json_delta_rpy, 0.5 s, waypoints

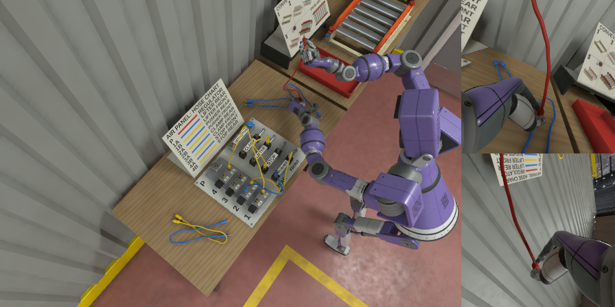R 687 -129 1327, 80 -29 53, 34 94 0, 2, tips 16 35 124, 16 60 125, 6 45 63, -10 44 55. L 661 -190 871, 18 -85 -50, -97 -24 6, 2, tips 15 -35 124, 16 -59 125, 7 -45 63, -10 -42 57. Base. Camera 294 836 2370, 28 -32 -90, -79 -62 -2

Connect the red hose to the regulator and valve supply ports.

{"right": {"position": {"x": -8.1, "y": 4.6, "z": -19.6}, "rotation": {"roll": 6.2, "pitch": 16.8, "yaw": -0.2}, "grip": 0.00, "thumb": {"thumb_x": 0.5, "thumb_y": 18.0, "thumb_z": -6.5}, "index": {"index_x": 3.5, "index_y": -18.5, "index_z": -7.5}, "middle": {"middle_x": 0.0, "middle_y": 0.1, "middle_z": 0.0}, "ring": {"ring_x": 0.0, "ring_y": 0.1, "ring_z": 0.0}}, "left": {"position": {"x": -4.6, "y": 15.8, "z": 51.0}, "rotation": {"roll": 1.3, "pitch": -3.1, "yaw": -4.1}, "grip": 0.00, "thumb": {"thumb_x": 2.8, "thumb_y": -24.7, "thumb_z": -10.4}, "index": {"index_x": 4.9, "index_y": 23.0, "index_z": -10.4}, "middle": {"middle_x": 0.0, "middle_y": -1.0, "middle_z": -0.7}, "ring": {"ring_x": 0.0, "ring_y": -0.5, "ring_z": -0.5}}, "base": {"forward": 0.1, "left": 0.2, "turn_left": 0.0}}
